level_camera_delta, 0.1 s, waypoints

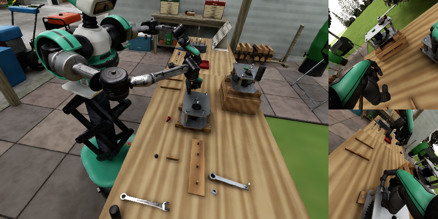R 163 487 774, 0 100 0, 43 0 90, 1, tips 8 35 107, 27 57 107, 6 44 71, -10 41 63, -21 40 57. L 195 424 980, 0 100 0, -100 0 10, 16, tips 17 -25 106, 17 -68 107, 6 -43 74, -10 -40 66, -21 -39 60. Base. Camera 1447, 3 62 78, 100 -5 0

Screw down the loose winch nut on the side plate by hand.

R500500501500499500499t509502497i492499498m500500498r500500499l500500500 L499500500499501500501t499500500i500499499m500500500r500500500l500500499 B500500500
